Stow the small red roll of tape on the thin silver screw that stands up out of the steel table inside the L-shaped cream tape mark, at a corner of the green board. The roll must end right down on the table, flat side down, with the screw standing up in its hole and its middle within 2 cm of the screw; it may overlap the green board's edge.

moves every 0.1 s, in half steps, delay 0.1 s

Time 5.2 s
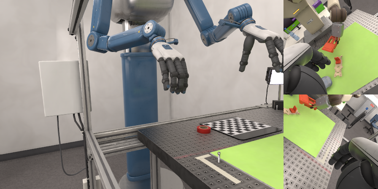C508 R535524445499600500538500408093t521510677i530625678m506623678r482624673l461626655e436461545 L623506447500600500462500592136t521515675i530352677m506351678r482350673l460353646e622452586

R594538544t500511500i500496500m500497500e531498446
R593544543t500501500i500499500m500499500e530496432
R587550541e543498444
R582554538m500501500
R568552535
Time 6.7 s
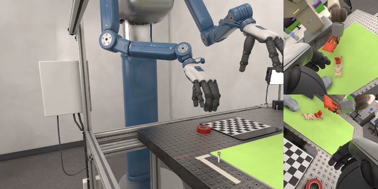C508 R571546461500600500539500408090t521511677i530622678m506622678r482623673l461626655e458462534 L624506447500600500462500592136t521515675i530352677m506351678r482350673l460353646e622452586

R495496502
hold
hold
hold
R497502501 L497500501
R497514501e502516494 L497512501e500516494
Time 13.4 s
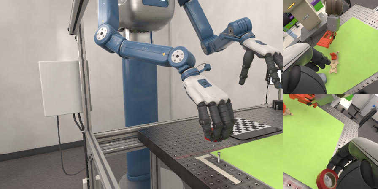C508 R560556399508600505539501408054t521529676i530604678m505604678r482598673l461601655e461463495 L624521446500600500462500592136t521515675i530352677m506351678r482350673l460353646e622467587

R495508465
R496506483
hold
R497498501498500499500
R498498504
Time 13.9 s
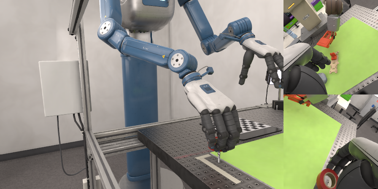C508 R559559390509599504539500408054t521529676i530604678m505604678r482598673l461601655e466459489 L624521447500600500462500592136t521515675i530352677m506351678r482350673l460353646e622467587

hold
R498504504
R499512502
R500520500
R500524500
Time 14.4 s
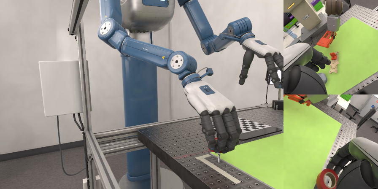C508 R559560390509599504539500408054t521529676i530604678m505604678r482598673l461601655e467459489 L624521447500600500462500592136t521515675i530352677m506351678r482350673l460353646e622467587

R497528501
R497528501
R497526501
R497524501
R498518504
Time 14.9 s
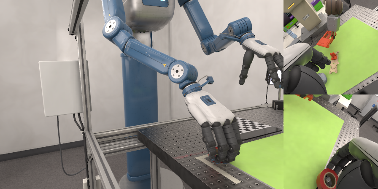C508 R559568389509599504539500408054t521529676i530604678m505604678r482598673l461601655e473457488 L624521447500600500462500592136t521515675i530352677m506351678r482350673l460353646e622467587

R498510504
R498504504
hold
R497504503
hold
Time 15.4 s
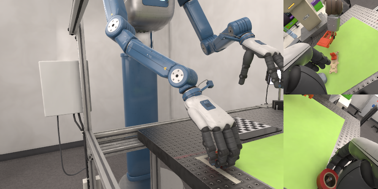C508 R559571389510599504539500408054t521529676i530604678m505604678r482598673l461601655e476456487 L624521447500600500462500592136t521515675i530352677m506351678r482350673l460353646e622467587

hold
Rt501509499i500494499m501497499
R497502503t500501500i500501500m500501500
Rt500499500r500501500l500501500
R496502505i500501500m500501500
Ri500501500m500501500r500502500l500502500
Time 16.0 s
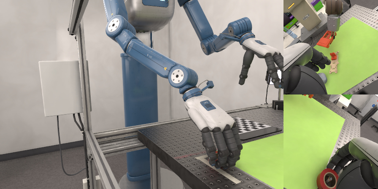C508 R559572389509599504539500408057t521527676i530605678m505605678r482599673l461602655e477456487 L624521447500600500462500592136t521515675i530352677m506351678r482350673l460353646e622467587

R497496503t500499500i500501500m500502500r500502500l500502500
R497486503t500496500i500505500m500506500r500506500l500506500
R497472503t500491500i500508500m500511500r500512500l500512500
R496452505t500490500i500510500m500511500r500515500l500516500
R499434508501500498500t500490500i500511500m500510500r500515500l500514500e460504498
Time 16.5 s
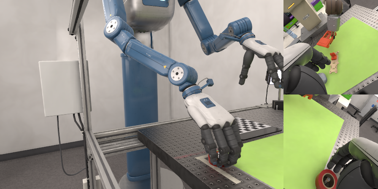C508 R559568389509600503538500408071t521520676i530612678m505613678r482609673l461612656e474457488 L624521447500600500462500592136t521515675i530352677m506351678r482350673l460353646e622467587

R492416518t500493500r500511500l501506500
R485408531l500504499
R475420555
R471440570
R472466566l500501500
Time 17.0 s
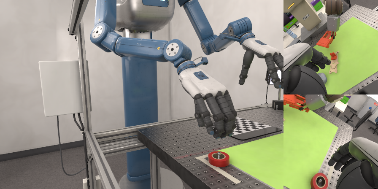C508 R555548397510599502538498407088t521512676i530621678m505621678r482622673l461624655e456462494 L624521447500600500462500592136t521515675i530352677m506351678r482350673l460353646e622467587

R481482546
R492494525
hold
hold
hold
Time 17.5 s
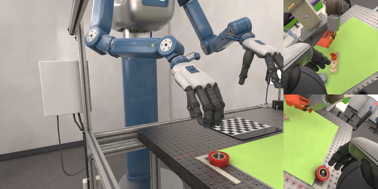C508 R552544405510599503538499408088t521512676i530621678m505621678r482622673l461625655e447465500 L624521447500600500462500592136t521515675i530352677m506351678r482350673l460353646e622467587

hold
hold
hold
hold
hold
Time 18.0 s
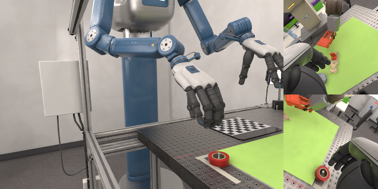C508 R552544405510599504538500408088t521512676i530621678m505621678r482622673l461625655e447465500 L623521447500600500462500592136t521515675i530352677m506351678r482350673l460353646e622467587

hold
hold
hold
hold
hold
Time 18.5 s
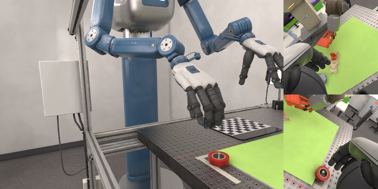C508 R552544405510599504538500408088t521512676i530621678m505621678r482622673l461625655e447465500 L624521446500600500462500592136t521515675i530352677m506351678r482350673l460353646e622467587

hold
hold
